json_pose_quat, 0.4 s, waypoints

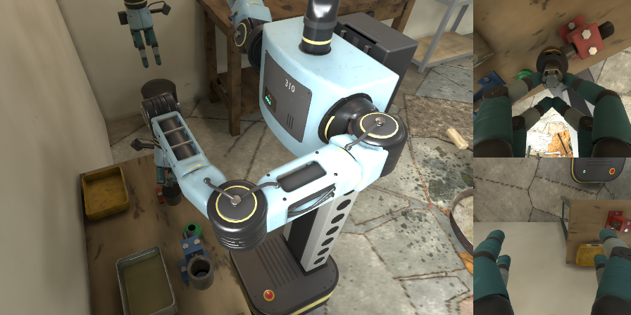R 352 -408 334, 0 0 -100, 0 100 0, 112, tips 19 -66 131, 19 66 131, -19 66 131, -19 -66 131. L 394 -48 154, 0 0 -100, -52 -85 0, 20, tips 18 18 130, 19 -18 131, -19 -5 131, -19 6 131. Base. Camera 457 494 778, -28 -63 -72, -91 41 0
{"right": {"position": [0.352, -0.408, 0.334], "rotation": [0.001, 0.000, -1.000, -0.001], "gripper": 0.112, "thumb": [0.019, -0.066, 0.131], "index": [0.019, 0.066, 0.131], "middle": [-0.019, 0.066, 0.131], "ring": [-0.019, -0.066, 0.131]}, "left": {"position": [0.394, -0.048, 0.154], "rotation": [0.001, -0.963, 0.270, 0.001], "gripper": 0.020, "thumb": [0.018, 0.018, 0.130], "index": [0.019, -0.018, 0.131], "middle": [-0.019, -0.005, 0.131], "ring": [-0.019, 0.006, 0.131]}, "base": [0.000, 0.000, 0.000]}

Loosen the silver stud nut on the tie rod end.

{"right": {"rotation": [0.001, 0.000, -1.000, 0.000]}, "left": {"position": [0.392, -0.057, 0.154], "rotation": [0.002, -1.000, 0.026, 0.002], "gripper": 0.005, "thumb": [0.018, 0.012, 0.128], "index": [0.019, -0.005, 0.127], "middle": [-0.019, 0.009, 0.124], "ring": [-0.019, -0.008, 0.124]}}
